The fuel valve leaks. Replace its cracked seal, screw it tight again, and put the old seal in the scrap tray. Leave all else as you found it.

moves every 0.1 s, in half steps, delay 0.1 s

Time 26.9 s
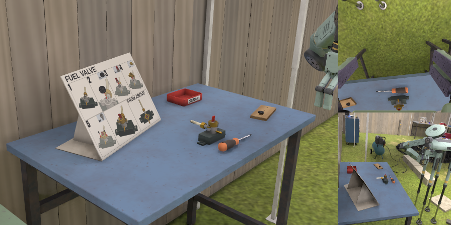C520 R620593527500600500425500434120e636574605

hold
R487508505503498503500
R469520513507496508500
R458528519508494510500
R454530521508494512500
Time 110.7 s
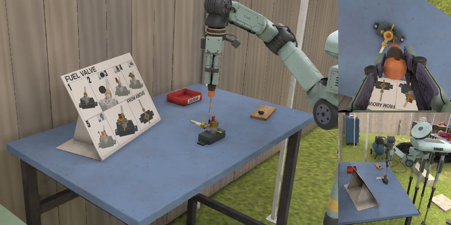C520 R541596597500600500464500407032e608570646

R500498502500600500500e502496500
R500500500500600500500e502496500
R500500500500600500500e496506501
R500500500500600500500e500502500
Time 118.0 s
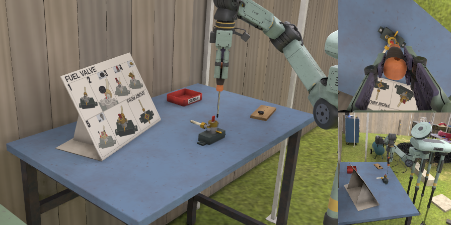C520 R548591599500600500483500401032e614568648

R505502523500536500500e516504509
R503504522500536500500e503516514
R498506519500536500500e504510509
R497506515500536500500
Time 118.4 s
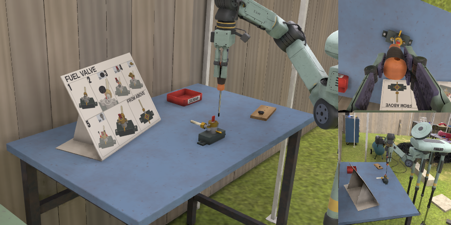C520 R550592604500600500457500410032e618569650

R498506511500540500500
R499504504500562500500e506498501
R498504502500586500500e495510505
R498502500500596500500e500502502
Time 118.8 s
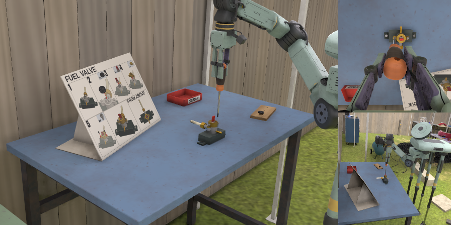C520 R549594606500600500428500431032e620568650

R500502500500598500500e504496499
R500502500500598500500e500502502
R500502500500598500500e497508503
R500502500500598500500e504498499
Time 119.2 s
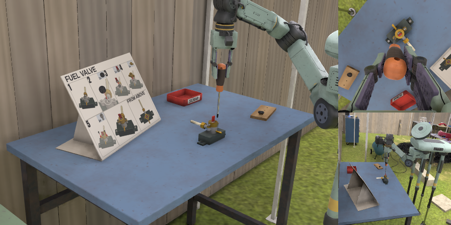C520 R549594607500600500400500499032e620568651

R500502500500598500500e504498499
R502502500500598500500e498502502
R502502500500600500500e500502502
R500502502500600500500e502500502
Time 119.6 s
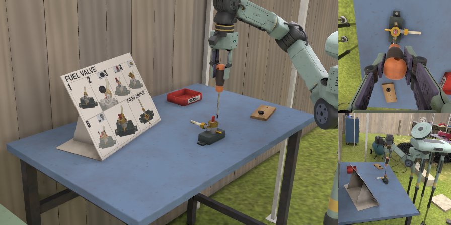C520 R549595607500600500426500567032e620569651

R500502502500596500500e502500500
R500502500500598500500e502498500
R500502498500598500500e500500500
R500502498500602500500e497506503
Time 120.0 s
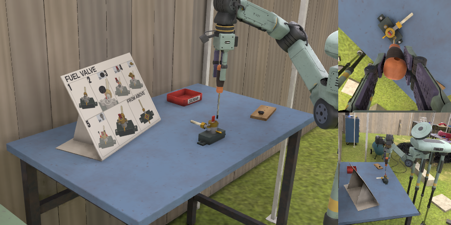C520 R549595607500600500491500600032e620568651

R500502500500600500500e495508505
R500502500500598500500e504496499
R502502500500600500500e504496499
R502500500500600500500e500504502
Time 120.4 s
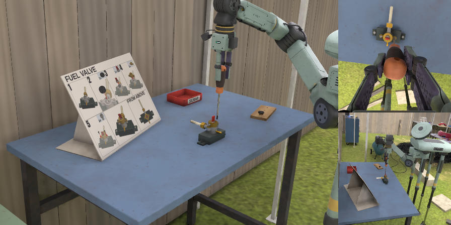C520 R549596607500600500562500578032e620569651

R500500500500598500500e498502500
R498502500500598500500e500500500
R500502500500598500500e502500500
R500502500500600500500e507492496
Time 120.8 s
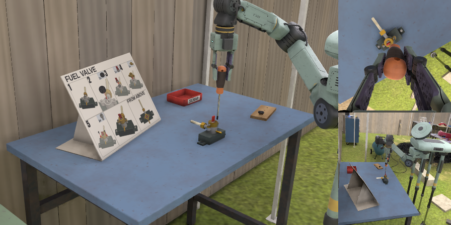C520 R549596607500600500599500515032e620569651

R500502498500592500500
R500500498500556500500e514480491
hold
R500500502498502500500
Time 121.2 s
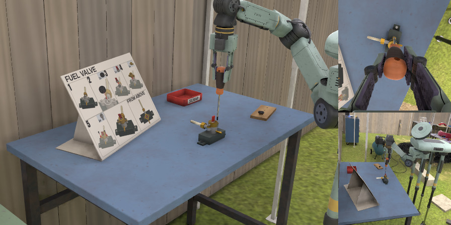C520 R549597606500600501589500454032e623565650

hold
R500500500500500500500
R500502498
R500504498
